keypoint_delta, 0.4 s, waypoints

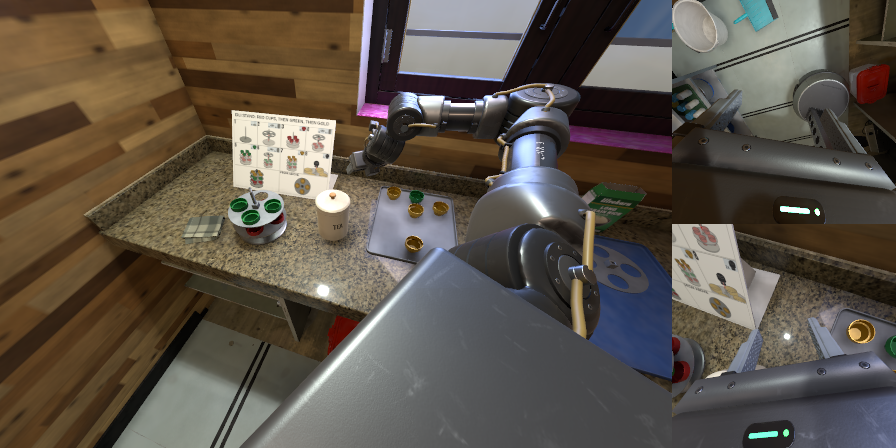R 80 427 656, -21 74 64, 95 0 31, 64. L -531 360 -183, 0 100 0, 73 0 68, 110. Base. Head -43 47. Camera 602, 0 73 68, 100 0 0

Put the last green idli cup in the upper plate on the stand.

R651560507483485506488485518 L500500500500500500500500500 B500500500 E501500
